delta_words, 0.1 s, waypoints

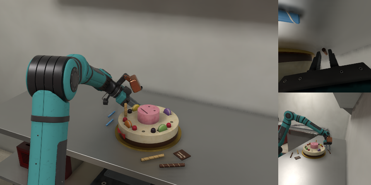R 2 668 1258, 76 65 6, -8 0 100, 24. Camera 1489, 0 43 91, 100 -1 0

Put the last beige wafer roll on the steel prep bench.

R left 3 up 42 near 9 tipaway 0
